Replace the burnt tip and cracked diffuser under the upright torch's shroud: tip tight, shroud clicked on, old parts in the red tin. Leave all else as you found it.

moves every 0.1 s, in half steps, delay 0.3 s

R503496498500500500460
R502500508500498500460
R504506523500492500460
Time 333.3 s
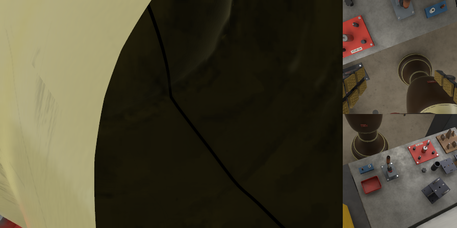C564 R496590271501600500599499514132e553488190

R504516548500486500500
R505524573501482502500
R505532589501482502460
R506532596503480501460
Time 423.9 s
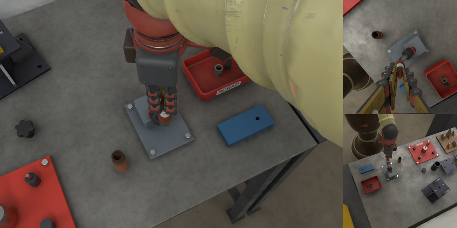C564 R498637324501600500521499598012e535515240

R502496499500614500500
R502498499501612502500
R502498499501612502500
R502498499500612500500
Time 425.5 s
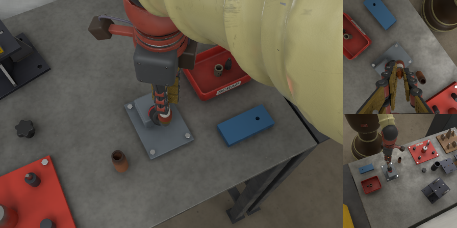C564 R497637324500600499471499404012e535516240

hold
hold
hold
R503498498500500500514
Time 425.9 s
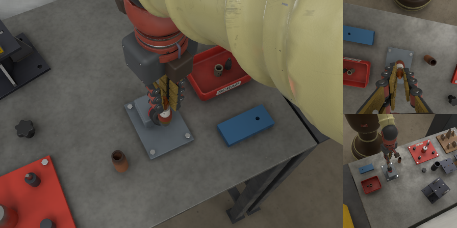C564 R498637324500600500422500437012e535516240

R503498498500500500511
hold
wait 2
R501494497
R501494497501476502500
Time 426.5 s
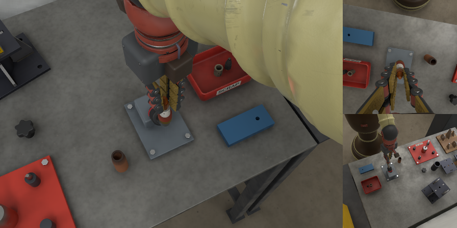C564 R498637324500600500422500438015e535516240

R501494497501432502500
R503496498500400500500
R503496498500390500500
R502498499500388500500
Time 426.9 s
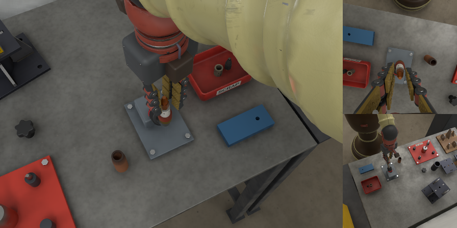C564 R498637324500600500425500433023e535515240

R502496499502388499500
R502496499503388501500
R502496496501388502500
R503496498500388500500
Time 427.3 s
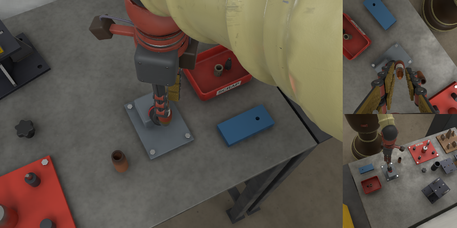C564 R498637324500600499491499400023e535516240

R503496498500388500500
R502496499500388500500
R503498498502388499500
R503496498502386499500
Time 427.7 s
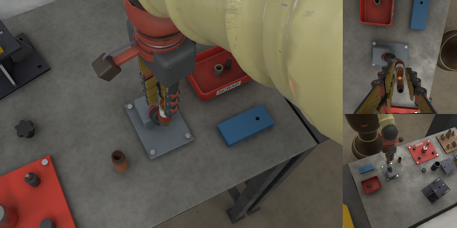C564 R498637324500600500565500424024e535516240

R502496496500386500500
R501496497500388500500
R502498499501388502500
R502496499501388502500
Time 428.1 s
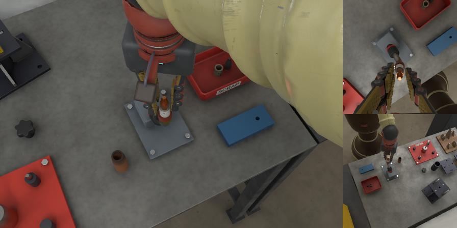C564 R498637324501600500600499495023e535516240

R503496498500388500500
R503496498502388499500
R502496496502388499500
R502496496502388499500
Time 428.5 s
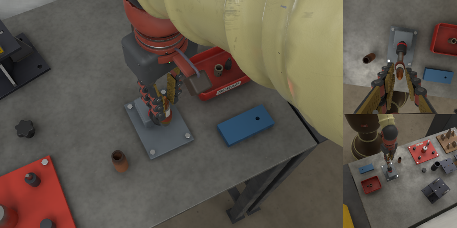C564 R498637324500600500573500569023e535515240

R501496497500388500500
R502498499500388500500
R502496499501388502500
R503496498501388502500
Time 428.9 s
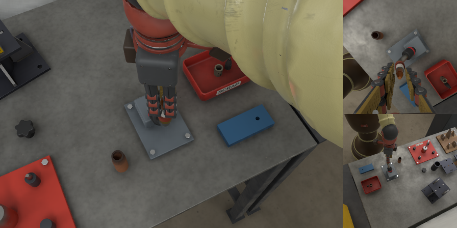C564 R498637324500600501501499600023e535515239

R503496498501388502500
R503496498502412499500
R503496498502454499500
R501496497500486500500
